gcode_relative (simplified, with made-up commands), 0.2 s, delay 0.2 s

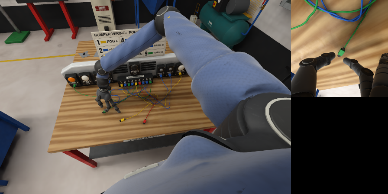R 751 -41 913, -4 24 -97, -84 -53 -10, 75, tips 0 -24 177, 15 125 157, -15 22 178. Base. Head -30 53. Camera 123 -43 1755, 52 -31 -80, -51 -86 0

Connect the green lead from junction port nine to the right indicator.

G91 G1 X-4.2 Y-3.5 Z-13.3 A0.0 B0.1 C0.5 S75.6
